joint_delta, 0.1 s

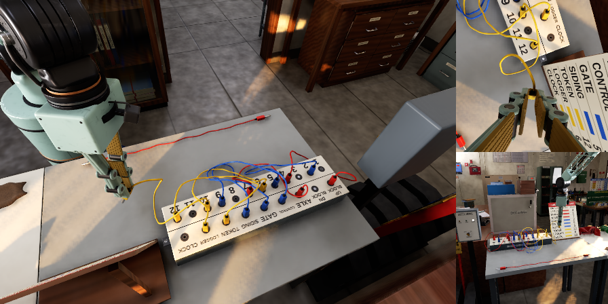R joints 68 21 111 -6 43 -35, 267 -649 201, -3 -12 -99, -47 -87 12, 13. Torso joints 15. Base. Camera 365 -995 700, 26 56 -79, 93 -37 5

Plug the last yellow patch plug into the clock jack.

R533496505619431417487 B500500500
